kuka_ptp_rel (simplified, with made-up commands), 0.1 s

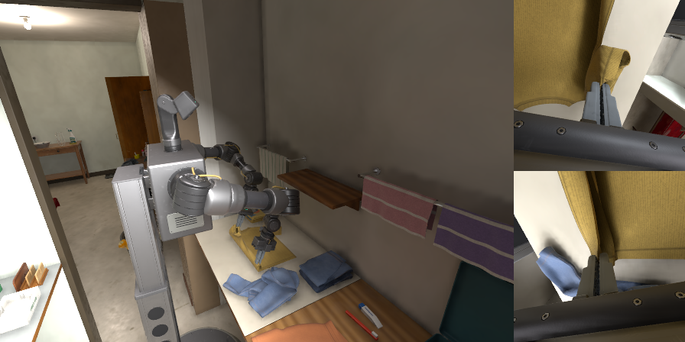R joints 72 -6 -118 74 -65 12 78, 359 -8 50, -40 -3 -92, 92 6 -40, 4. L joints 79 35 -116 105 -68 6 73, 352 257 114, -41 -3 -91, -91 -7 41, 2. Torso joints 844. Base. Camera 0 -971 874, 34 88 -33, 92 -38 -5

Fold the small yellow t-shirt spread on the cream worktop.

R: PTP_REL {A1 -0.43, A2 -1.38, A3 -1.11, A4 -4.24, A5 -0.67, A6 3.76, A7 -2.69}
R: GRIP(0.7)
L: PTP_REL {A1 -0.82, A2 -1.87, A3 -0.63, A4 -5.32, A5 -0.34, A6 2.95, A7 -3.30}
L: GRIP(0.0)
